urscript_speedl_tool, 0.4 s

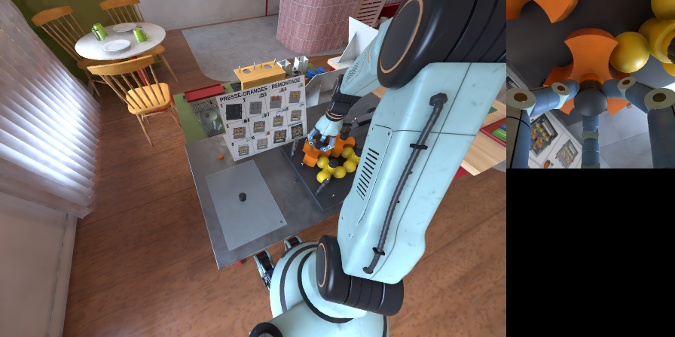R 284 553 473, 0 100 0, -58 0 -81, 29, tips 0 -22 147, 19 11 146, -20 12 146. Base. Camera 1489, 0 85 53, 100 0 0

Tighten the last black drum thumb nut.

speedl(in_tool([0.001, 0.001, 0.004, 0.00, 0.00, 0.91]), a=5)
rq_move(230)
set_thumb([0.000, 0.000, 0.000])
set_index([0.000, 0.000, 0.000])
set_middle([0.000, 0.000, 0.000])
set_base([0.000, 0.000, 0.000])
